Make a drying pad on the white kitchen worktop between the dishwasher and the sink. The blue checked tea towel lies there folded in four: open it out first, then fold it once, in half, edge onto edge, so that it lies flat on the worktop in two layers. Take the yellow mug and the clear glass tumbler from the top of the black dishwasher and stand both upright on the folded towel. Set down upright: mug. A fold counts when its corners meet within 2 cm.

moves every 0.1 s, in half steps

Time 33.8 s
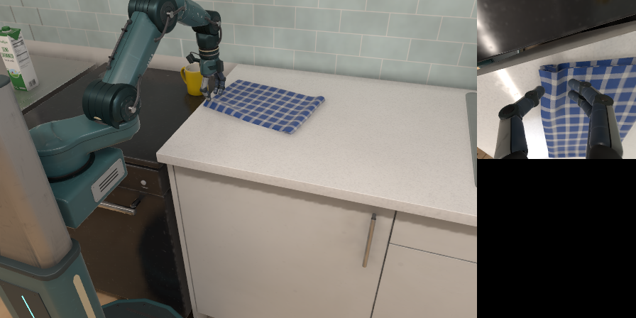C536 R474649554501600502555497583032t500476622i510523623m490523623e447570505

R520504540
R524514546
R521516537500500500500
R512510519
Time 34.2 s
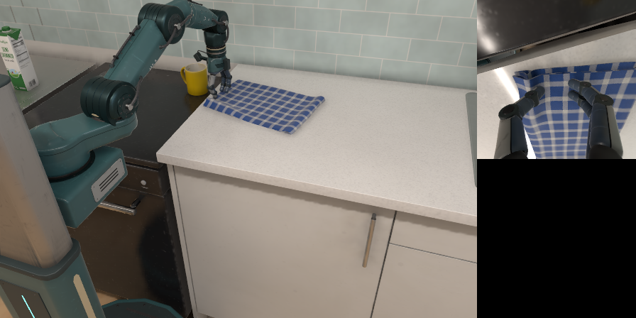C536 R478652563501600502555498583032t500476622i510523623m490523623e449580513

hold
hold
hold
R499506498
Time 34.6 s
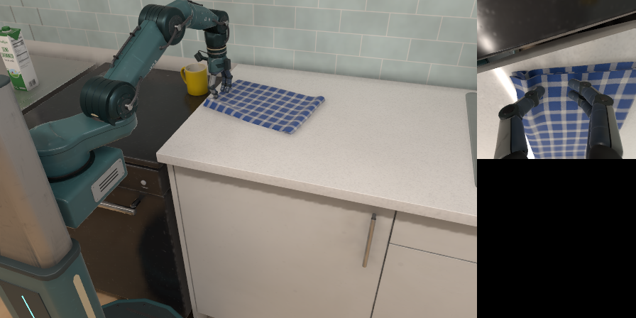C536 R479652563501600502555497583032t500476622i510523623m490523623e449581513

R499514498
R497514497
R497510497
R499506498
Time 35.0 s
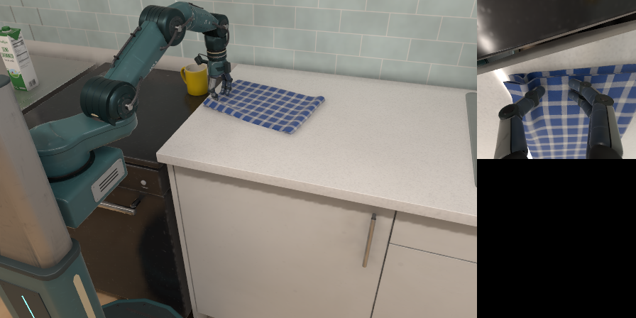C536 R478654563501600502555497583032t500477622i510523623m490523623e449581513

R499504498
hold
Rt500499501
hold
hold
R499502498t500498501
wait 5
Rt500498500
hold
hold
hold
Rt500498501
R499500498
Rt500497501
hold
hold
hold
hold
Rt500505500i500495500m500495500
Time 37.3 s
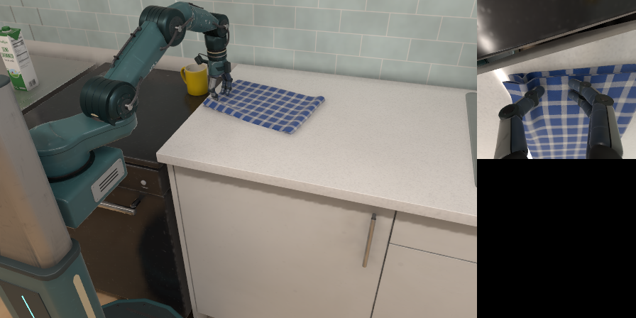C536 R478654563501600502555498583033t500476622i510523623m490523623e449581514

hold
Rt500505500i500495500m500495500
Rt500505500i500495500m500495500
Rt500505500i500495500m500495500
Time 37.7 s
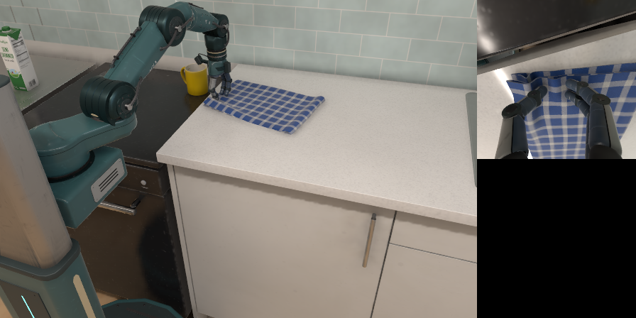C536 R478654563501600502555498583024t500480622i510519623m490518623e449581514

Rt500506500i500494500m500495500
Rt500506500i500494500m500495500
Rt500506500i500494500m500495500
Rt500506500i500494500m500495500
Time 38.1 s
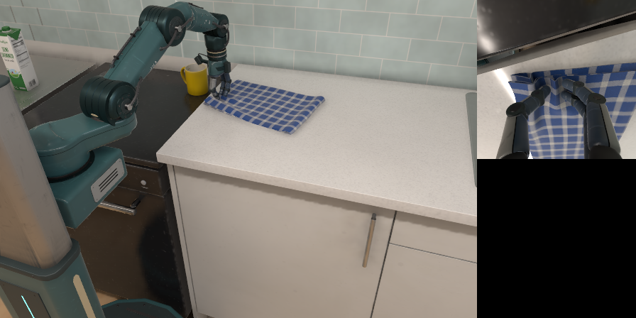C536 R478654562501600502555498583013t500485623i510514624m490512623e449581514

Rt500507499i500494499m500495499
Rt500507499i500493499m500494500
Rt500507499i500494499m500495500
Rt500506499i500495500m500495500
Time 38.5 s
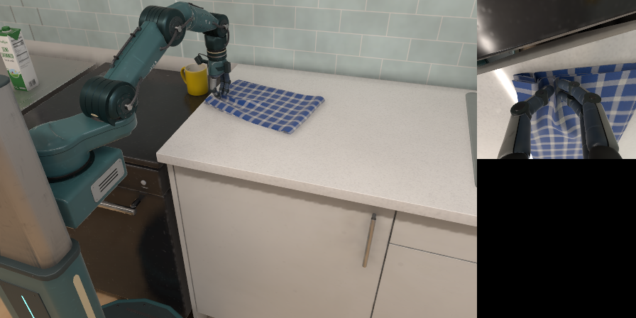C536 R478654563501600502555498583003t500490623i510508623m490507623e449582514

Rt500506500i500495500m500494500
Rt500501500i500495500
R499502498t500501499i500494499m500494499
Rt500504498i500497499m500496498
